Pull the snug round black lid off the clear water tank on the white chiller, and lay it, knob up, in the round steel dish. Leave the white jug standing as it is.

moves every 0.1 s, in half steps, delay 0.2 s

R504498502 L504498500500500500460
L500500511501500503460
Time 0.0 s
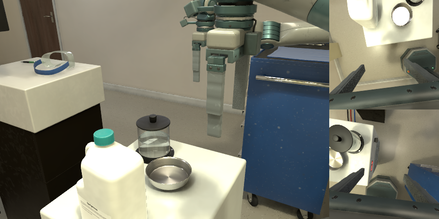C523 R539578513500600500554500584128e611543544 L528558370500600500553500584128e578516306

L492502529503502503460
L481506557506504507463
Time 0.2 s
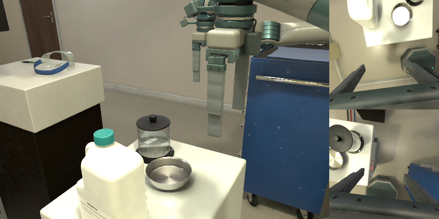C523 R539578513500600500554500584128e611543544 L528559370500600500553500585095e578516306

L471510585509506510500
L461514609512508514500
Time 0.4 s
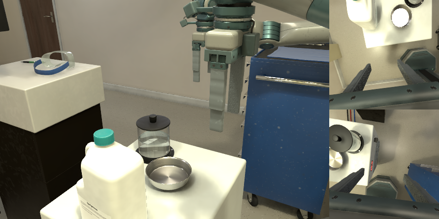C523 R539578513500600500554500584128e611543544 L526559374498600501554500584058e578510307

L456518622514510514500
R503498499 L453520630515510515500
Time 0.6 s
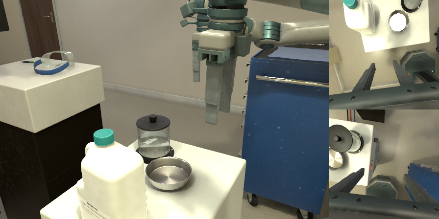C523 R539578513500600500554500584128e611543544 L523561382495600504556500583058e576500311

L454520632515510517500
L454518632515510517500
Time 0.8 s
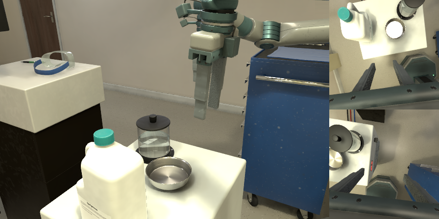C523 R539578513500600500554500584128e611543544 L518563394492599507559499581058e573492318

L454518632515510517500
L454518632517510516500e446476584
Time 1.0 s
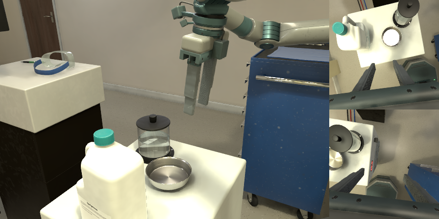C523 R539578512500600500554500584128e611543544 L514565405487599511561499579058e568487326

L455520631517510518500e446486584
L454520628517510518500
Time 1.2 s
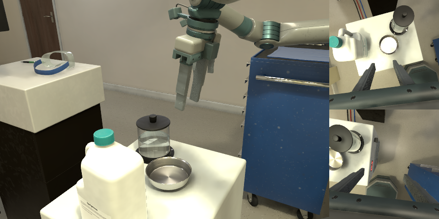C523 R539578513500600500554500584128e611543544 L510566416483597515563499577058e564483334

L455520631517510518500
L455520631515510515500
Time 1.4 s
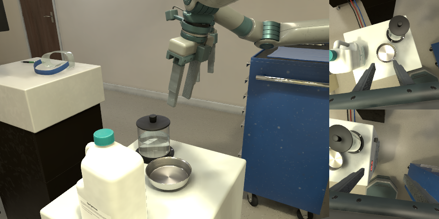C523 R539578513500600500554500584128e611543544 L506569427479596520566499575058e559482341

L456520631515510515500
L456520631515512517500
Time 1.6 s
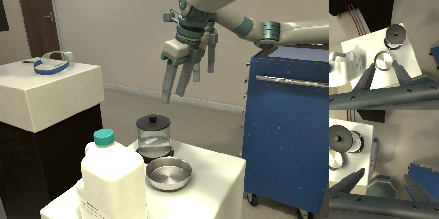C523 R539578512500600500554500584128e611543544 L501571439476594525568498573058e555481350

L457524629515510517500
L457534625517510518500
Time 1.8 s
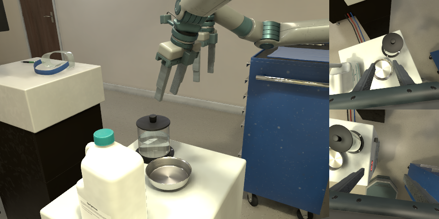C523 R539578513500600500554500584128e611543544 L497573450473592529570498571058e551481358

L457548619515510517500
L464564604514510514500
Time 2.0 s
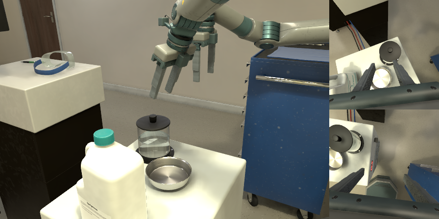C523 R539578513500600500554500584128e611543544 L493576461470589533573499569058e548482367

L471580581511506511500
L482580553508504508500
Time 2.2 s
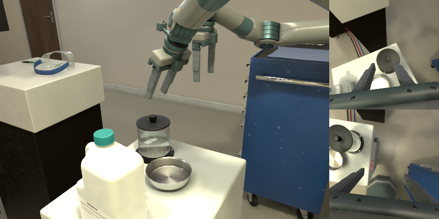C523 R539578513500600500554500584128e611543544 L490581471467586538575500566058e545485376

L491568527
L498542510
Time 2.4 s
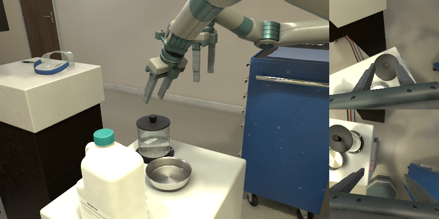C523 R539578513500600500554500584128e611543544 L488589477466585540576500565058e542489382

L502520501
hold
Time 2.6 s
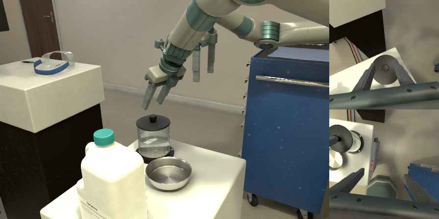C523 R539578513500600500554500584128e611543544 L487594478465584541576500565058e541491384

L504500502
hold
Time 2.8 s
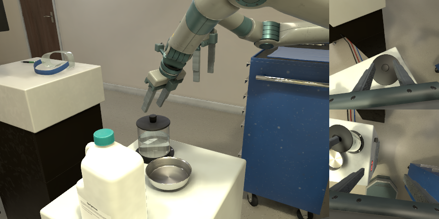C523 R539578512500600500554500584128e611543544 L487594478465584541576500565058e541492384

hold
hold
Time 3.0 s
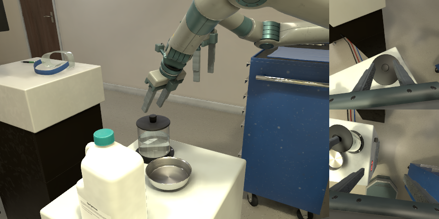C523 R539578513500600500554500584128e611543544 L487595478465584541576500565058e541492384

L504496500
L506494500
hold
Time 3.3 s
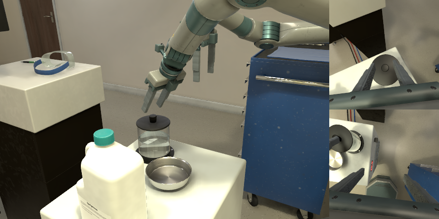C523 R539578513500600500554500584128e611543544 L487595478465584541576500565058e541492384

hold
L504498500
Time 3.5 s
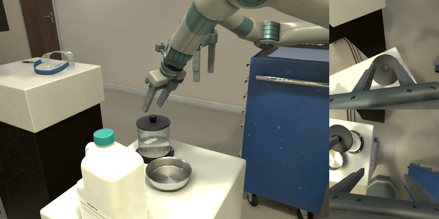C523 R539578513500600500554500584128e611543544 L487594478465584541576500565058e541492384

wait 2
L504510502
L504524502
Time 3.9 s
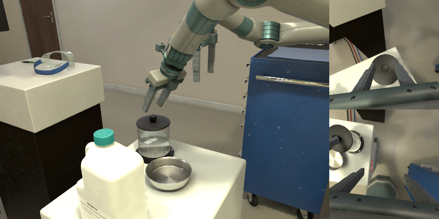C523 R539578513500600500554500584128e611543544 L487594478465584541576500565058e541492384

L503540503
L503548503
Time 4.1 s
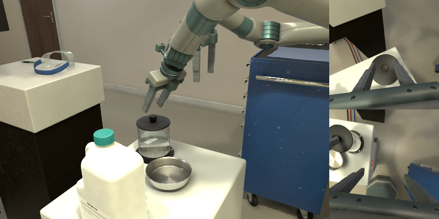C523 R539578512500600500554500584128e611543544 L487596478465584541576500565058e540493385

L504544502
L504532500
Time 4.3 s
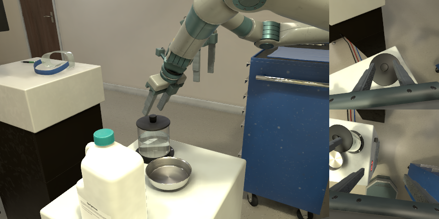C523 R539578513500600500554500584128e611543544 L487600478465584541576500565058e540495386

L503516499
hold
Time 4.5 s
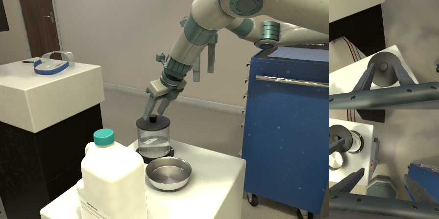C523 R539578513500600500554500584128e611543544 L487604478465584541576500565058e539497387

hold
hold
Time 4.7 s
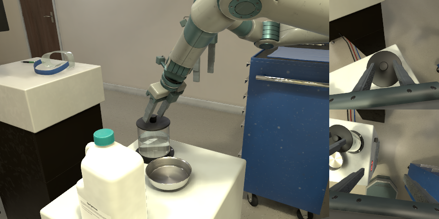C523 R539578512500600500554500584128e611543544 L487605478465584541576500565058e539497387

L504496502499500502460
L504496502500500500460
L504498502500500500460
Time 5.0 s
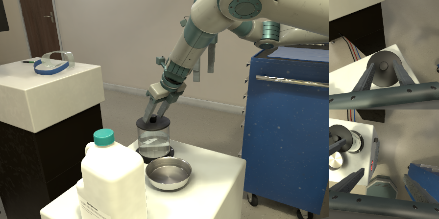C523 R539578513500600500554500584128e611543544 L487605478465584541576500565058e539497387

L504498502500500500490
L504496502500500500490
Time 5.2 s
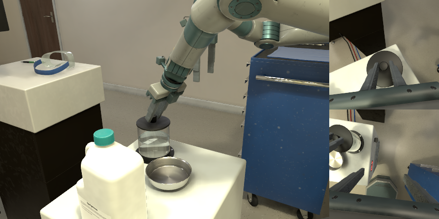C523 R539578512500600500554500584128e611543544 L487605478465584541576500565028e539497387

L504488502500500500490
L504478502
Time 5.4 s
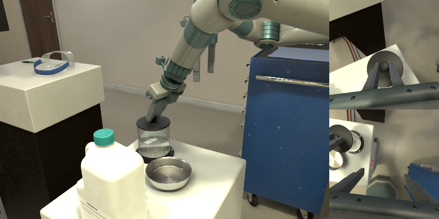C523 R539578512500600500554500584128e611543544 L487605478465584541576500565028e539497387

L504468502
L505460498
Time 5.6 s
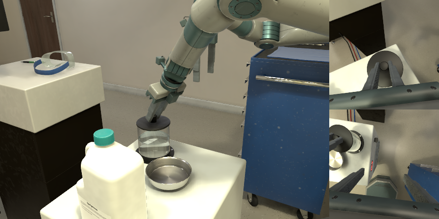C523 R539578513500600500554500584128e611543544 L487604478465584541576500565028e539496387

L512454477e507484466
L518450451
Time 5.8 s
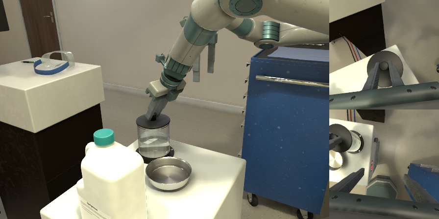C523 R539578513500600500554500584128e611543544 L487602478465584541576500565028e540495386

L527464418
L535480395
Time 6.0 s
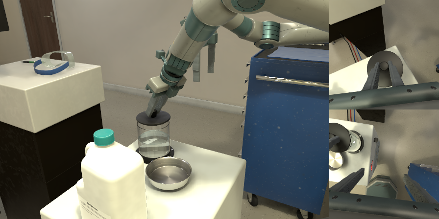C523 R539578513500600500554500584128e611543544 L488598477465584541576500565028e541493381

L539494384
L538500382500500500500
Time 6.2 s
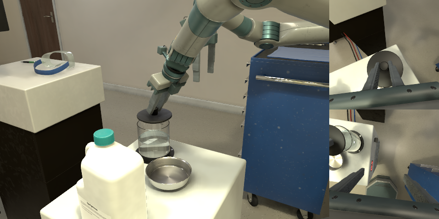C523 R539578512500600500554500584128e611543543 L490595469465584541576500565028e543491372

L536510383
L534526386
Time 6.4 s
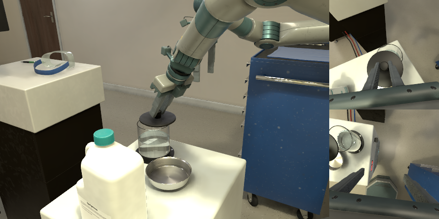C523 R539578512500600500554500584128e611543544 L493594458465584542576500565028e545491361

L529556408
L521582433
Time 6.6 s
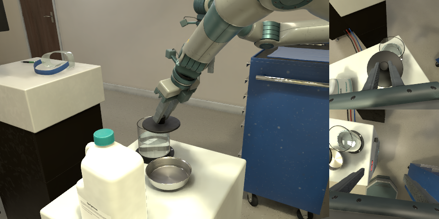C523 R539578512500600500554500584128e611543544 L496595448464584542576500565028e548494351

L514602460
L509602478e479558509
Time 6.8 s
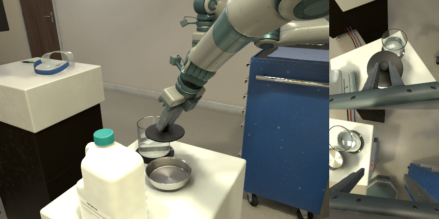C523 R539577512500600500554500584128e611543544 L498600440465584542576500565028e549499345

L506582490e479538524
L507556494e482520527
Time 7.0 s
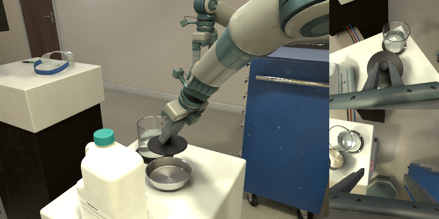C523 R539578512500600500554500584128e611543544 L499610437465584541576500565028e548504345

L506528496e489508521
L505510498
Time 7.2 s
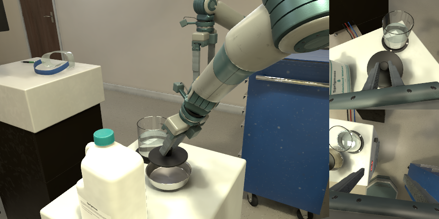C523 R539578513500600500554500584128e611543544 L499618436465584541576500565028e547507347

hold
hold
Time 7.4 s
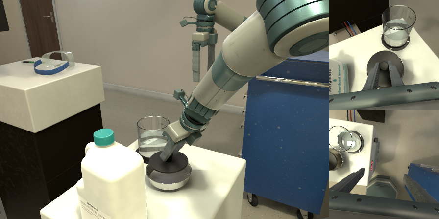C523 R539578513500600500554500584128e611543544 L499620435465584541576500565028e546507347

hold
hold
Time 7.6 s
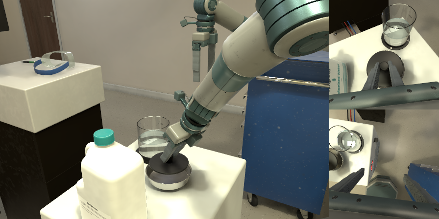C523 R539578512500600500554500584128e611543544 L499620435465584541576500565028e546507348

hold
L504508502
L501522503e489514517
L500540500e483520525
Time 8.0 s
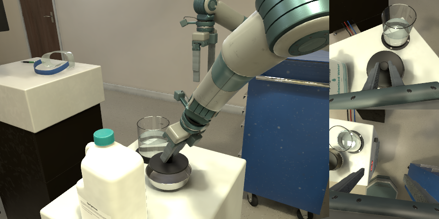C523 R539578512500600500554500584128e611543544 L499620435465584541576500565028e546507348

L500548500e480516537
L503544499e480508544
